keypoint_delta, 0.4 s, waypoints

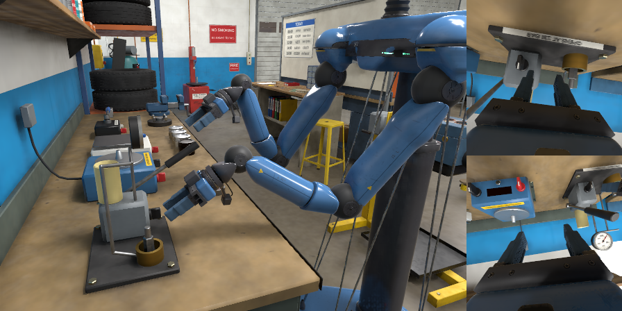R -136 233 1036, -74 56 -38, 46 0 -89, 75. L -164 391 719, -80 55 -23, 28 -1 -96, 42. Camera 485, 0 32 95, 100 0 0

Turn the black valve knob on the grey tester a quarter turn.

R500500500 L479535558495479487488479485
